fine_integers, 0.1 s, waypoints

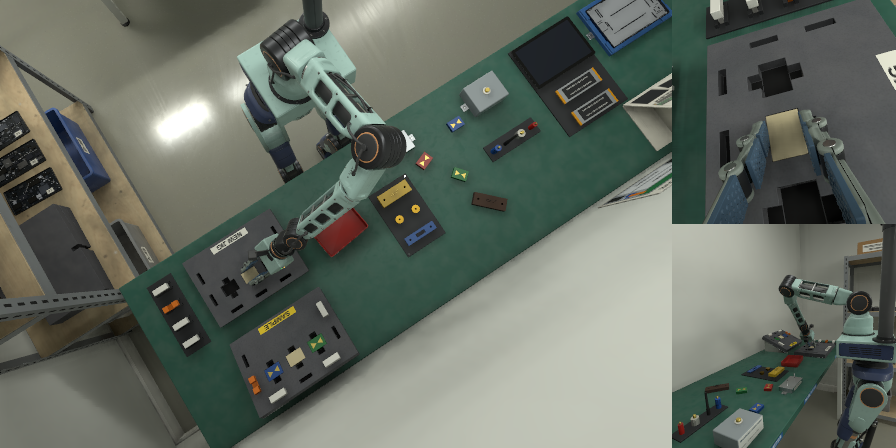R 408 -426 864, 1 -70 -71, -100 0 -1, 35. Base. Camera 544 -196 2123, -10 6 -99, 54 84 0
40821,-42628,86432,17644,-17721,7306,3476,0,0,0

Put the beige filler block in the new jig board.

40822,-42627,86332,17651,-17728,7306,4996,58,-38,11
